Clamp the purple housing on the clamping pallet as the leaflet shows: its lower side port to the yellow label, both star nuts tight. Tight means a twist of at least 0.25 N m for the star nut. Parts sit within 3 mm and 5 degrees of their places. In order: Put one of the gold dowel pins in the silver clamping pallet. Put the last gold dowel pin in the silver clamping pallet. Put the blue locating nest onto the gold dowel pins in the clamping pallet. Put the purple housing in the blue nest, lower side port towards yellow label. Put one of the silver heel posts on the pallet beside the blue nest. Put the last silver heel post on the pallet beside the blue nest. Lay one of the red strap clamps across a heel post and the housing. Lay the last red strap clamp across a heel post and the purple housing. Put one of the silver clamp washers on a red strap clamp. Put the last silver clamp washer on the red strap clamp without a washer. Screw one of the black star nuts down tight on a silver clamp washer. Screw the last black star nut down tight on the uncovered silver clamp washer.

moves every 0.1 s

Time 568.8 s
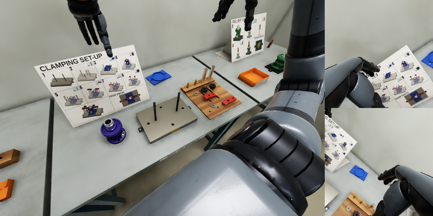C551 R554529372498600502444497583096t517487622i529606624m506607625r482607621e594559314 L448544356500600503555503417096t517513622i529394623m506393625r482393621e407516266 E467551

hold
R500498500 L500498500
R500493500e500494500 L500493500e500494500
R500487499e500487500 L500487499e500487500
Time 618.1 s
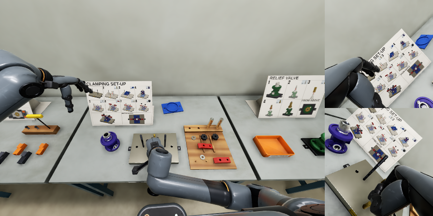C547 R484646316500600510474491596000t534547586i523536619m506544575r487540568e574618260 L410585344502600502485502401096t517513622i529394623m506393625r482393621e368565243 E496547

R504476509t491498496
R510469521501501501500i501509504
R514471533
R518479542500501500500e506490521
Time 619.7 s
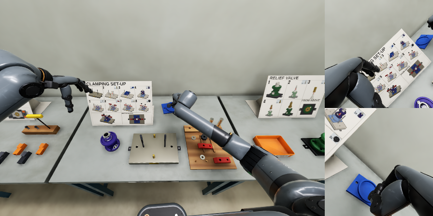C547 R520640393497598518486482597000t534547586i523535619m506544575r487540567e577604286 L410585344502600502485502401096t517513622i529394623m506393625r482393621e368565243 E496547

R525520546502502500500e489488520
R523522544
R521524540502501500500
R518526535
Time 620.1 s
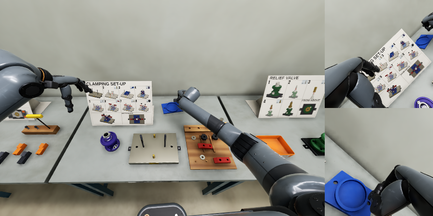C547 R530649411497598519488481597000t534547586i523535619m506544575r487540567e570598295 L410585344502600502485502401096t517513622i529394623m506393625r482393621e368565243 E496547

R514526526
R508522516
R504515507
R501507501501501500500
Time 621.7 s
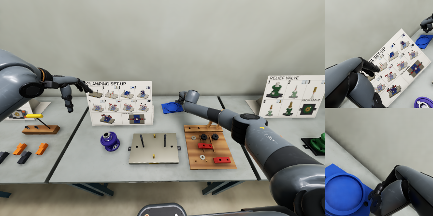C547 R534658418498598520489479597000t534547586i523535619m506544575r487540567e567584306 L410585344502600502485502401096t517513622i529394623m506393625r482393621e368565243 E496547

R500500500500499500500e502485507
Re501485507
Re499485507
Re497485507
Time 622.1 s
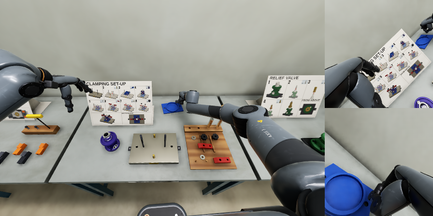C547 R534658418498598521488479597000t534547586i523535619m506544575r487540567e567578309 L410585344502600502485502401096t517513622i529394623m506393625r482393621e368565243 E496547

R500503501
R499510505
R498515507
R498516506499500500500 L500500500
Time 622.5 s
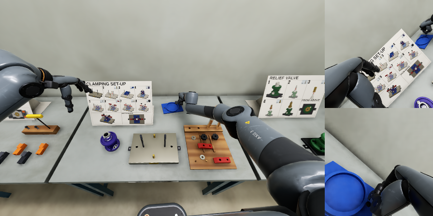C547 R533663420497598520488480597000t534547586i523535619m506544575r487540567e560579310 L410585344502600502485502401096t517513622i529394623m506393625r482393621e368565243 E496547

R499516504e461514496
R499513500e465511495
R498504501e474506496
R499497503501501500500e487502498
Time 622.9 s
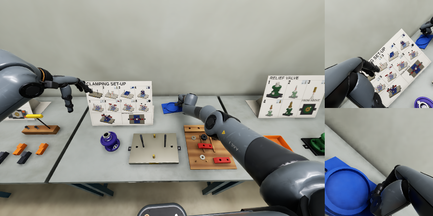C547 R533666421497598520487480597000t534547586i523535619m506544575r487540567e546584308 L410585344502600502485502401096t517513622i529394623m506393625r482393621e368565243 E496547

R500498502501501500500e497501499
Ri501510505
Ri501509504
Ri501509504
hold
Ri501510505
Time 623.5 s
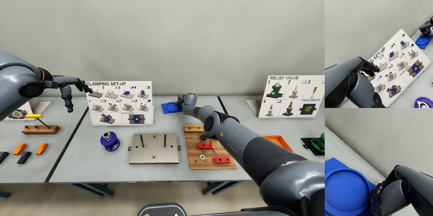C547 R533666421497598521488479597000t534548586i522532616m506544575r487540567e545584308 L410585344502600502485502401096t517513622i529394623m506393625r482393621e368565243 E496547

hold
Rt492498495
R501500500t491498496 L501500500
Rt491498495
Rt491498496
Rt492498495
Rt491498496
Rt492498495
Rt491497496
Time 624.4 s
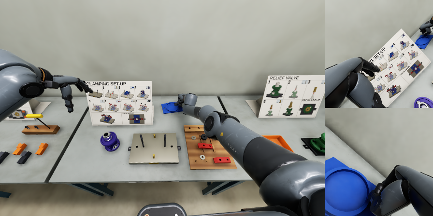C547 R533666421497598521488479597000t535548586i522532616m506544575r487540567e545584308 L410585344502600502485502401096t517513622i529394623m506393625r482393621e368565243 E496547

Rt491498495e504499501
Rt491498496
R500500500500500500500
hold
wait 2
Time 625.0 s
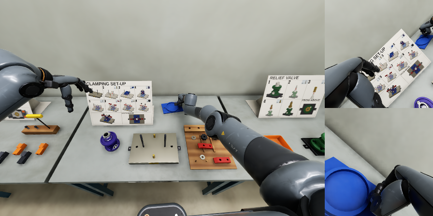C547 R533666421497598521488479597000t534548586i522532616m506544575r487540567e546584308 L410585344502600502485502401096t517513622i529394623m506393625r482393621e368565243 E496547

R499500500
hold
Rt491497496
R503501498499500500500t491498496e509496503
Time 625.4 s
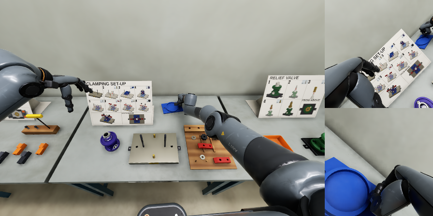C547 R533666421498598520488479597000t534548586i522532616m506544575r487540567e546584308 L410585344502600502485502401096t517513622i529394623m506393625r482393621e368565243 E496547

R504499496498501499500t491498495e522489506
R501491497500500500500t491498496e530483508
R498483498t491497496e531479507
R498485495501499501500t491498496e525480505
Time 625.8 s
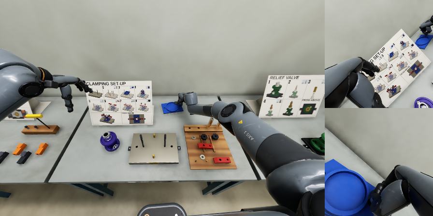C547 R533662420498598520488479597000t534548586i522532616m506544575r487540567e557577311 L410584344502600502485502401096t517513622i529394623m506393625r482393621e368565243 E496547

R498490496t491498495
Rt491497496
Rt492498495 L499500500
Rt491497496
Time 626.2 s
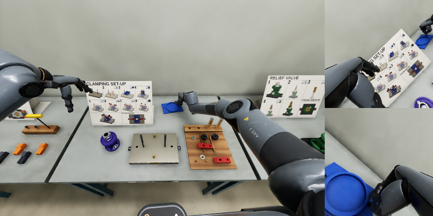C547 R533660419498598521488479597000t535548586i522532616m506544575r487540567e561574312 L410585344502600502485502401096t517513622i529394623m506393625r482393621e368565243 E496547

Rt492498495
Rt491498496
Rt491497496
R501500499
Rt491498495
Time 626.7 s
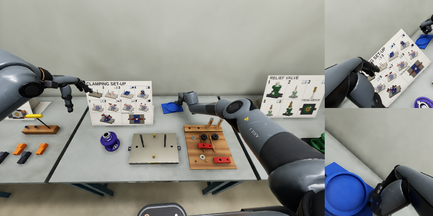C547 R533661419498598521488479597000t534548586i522532616m506544575r487540567e561574312 L410585344502600502485502401096t517513622i529394623m506393625r482393621e368565243 E496547

Rt491498496
Rt492498495
R501500500t491498496 L501500500
R501499500t491498495
Rt491497496e504499501 L500499500e500503501
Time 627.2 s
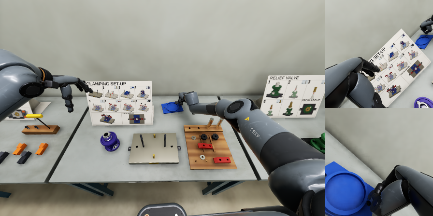C547 R533660419498598521488479597000t534548586i522532616m506544575r487540567e561574312 L410585344502600502485502401096t517513622i529394623m506393625r482393621e368565244 E496547

R499499500t492498495e507499503 Le500507502
Rt491498496e508499504 Le499509503
Rt491498495e508498504 Le499510504
Rt491498496e508499503 Le499510504
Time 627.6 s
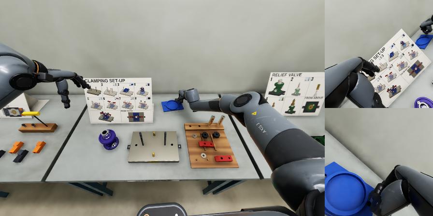C547 R533654419498598521488479597000t534548586i522532616m506544575r487540567e564567313 L410578344502600502485502401096t517513622i529394623m506393625r482393621e368562245 E496547

Rt492498495e508500503 L500499499e500510504
Rt491498496e506500502 Le500510504
R500500500t491498495e504500502 L500500500e500508504
Rt491498496 Le500505503
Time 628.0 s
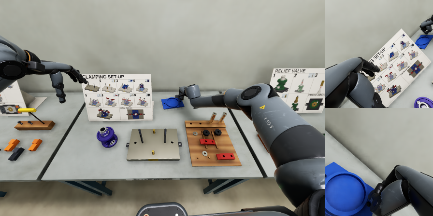C547 R533647419498598521488479597000t534548587i522532616m506544575r487540567e567561314 L410571344502600502485502401096t517513622i529394623m506393625r482393621e368559247 E496547

Rt492498495
Rt491498496
Rt491498495 L500501499
Rt491498496
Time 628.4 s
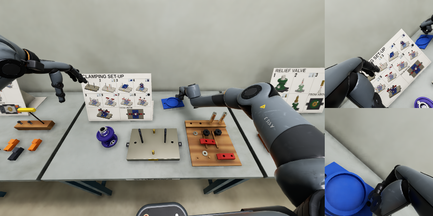C547 R533647419498598521488479597000t534548587i522532616m506544575r487540567e567561314 L410571344502600502485502401096t517513622i529394623m506393625r482393621e368560247 E496547

Rt492498495
Rt491498496
R500506503t491498495
R501513507t491498496
R500514507t492498495
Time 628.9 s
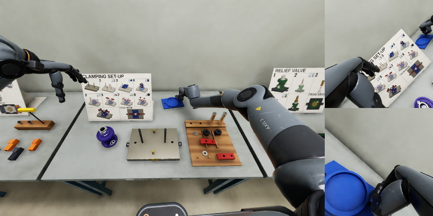C547 R533650421497598520488479597000t534548587i522532616m506544575r487540567e564564314 L410571344502600502485502401096t517513622i529394623m506393625r482393621e368560247 E496547

R499512505t491498496
R499509503t491498495
R500508500t491498496
R501505500t492498495
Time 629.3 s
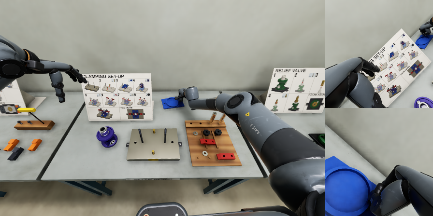C547 R533654422498598520488479597000t534548587i522532616m506544575r487540567e560569313 L410571344502600502485502401096t517513622i529394623m506393625r482393621e368560247 E496547

Rt491498496i501512506
Rt491498495i501514507
Rt491498496i501516508
Rt492498495i501518508
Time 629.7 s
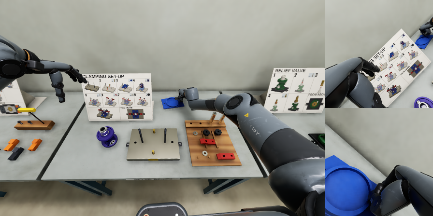C547 R533655422497598521488479597000t534548586i522533617m506544575r487540567e560570314 L410571344502600502485502401096t517513622i529394623m506393625r482393621e368560247 E496547

R499502498t492498496i502520509
R497503496t492498495i502520508
R495503494t491498496i502520508
R494503491i502521508
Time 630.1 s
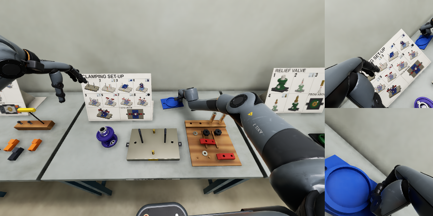C547 R532654420498598521488479597000t534548587i523537620m506544575r487540567e562569313 L410571344502600502485502401096t517513622i529394623m506393625r482393621e368560247 E496547

R494503489i502523508
R491504486i502523508
R488504481t491497495i502525508
R485503476i502525508
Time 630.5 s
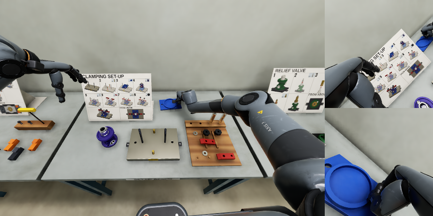C547 R528654414498598521488479597000t535549587i523540621m506544575r487540567e567567313 L410571344502600502485502401096t517513622i529394623m506393625r482393621e368560247 E496547

R484503473t491497496i502525507
R484503473t491497495i502525507e512492498
R484504473i502526507
R484504473t491496496i502527507
